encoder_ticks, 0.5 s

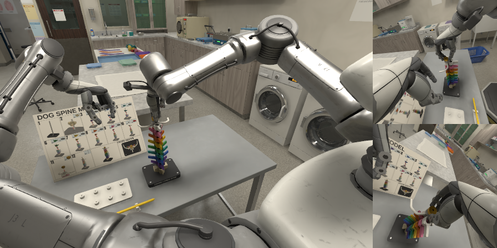R joints 118 24 -95 96 83 -81 113, 637 122 1051, -1 1 -100, 96 -28 -1, 15, tips 16 34 134, 25 68 135, 6 63 133, -11 47 60. L joints 71 66 -38 83 119 -90 -15, 647 295 1086, -30 -17 -94, -50 87 0, 21, tips 14 -24 134, 17 -76 136, 7 -47 80, -11 -43 71. Torso joints 631. Base. Camera 21 287 1394, 77 -37 -51, -43 -90 0
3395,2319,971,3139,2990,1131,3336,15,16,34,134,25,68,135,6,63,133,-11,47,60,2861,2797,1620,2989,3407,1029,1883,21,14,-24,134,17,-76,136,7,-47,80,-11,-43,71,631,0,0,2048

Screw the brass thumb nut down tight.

3399,2310,969,3126,2998,1118,3344,19,15,33,133,26,71,135,6,65,134,-11,46,60,2863,2797,1620,2991,3406,1030,1887,21,14,-24,134,17,-76,136,7,-47,80,-11,-43,70,630,0,0,2048
